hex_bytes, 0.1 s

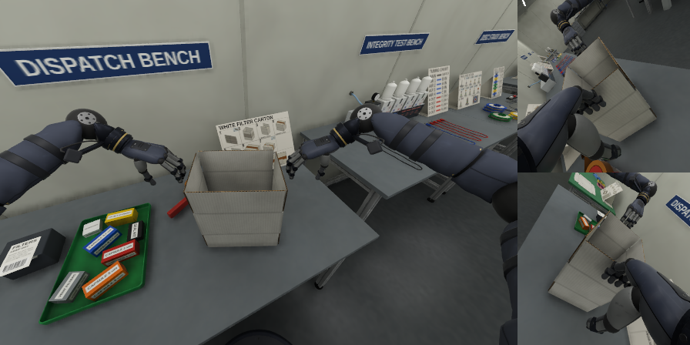R 147 369 406, -14 99 -1, -99 -14 -5, 73, tips 15 3 125, 21 91 125, 4 91 125, -13 91 122, -27 91 109. L -286 368 384, 14 99 1, -99 14 -5, 73, tips 15 -3 125, 21 -91 126, 4 -91 125, -13 -91 121, -28 -93 108. Base. Head 0 41. Camera 1414, 0 66 75, 100 0 0

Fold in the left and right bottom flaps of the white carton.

7F18D08218008008003D18008008008008008008008008008008008008008008007F974382B7FD7FD7EE3EA800800800800800800800800800800800800800800800800800800800800
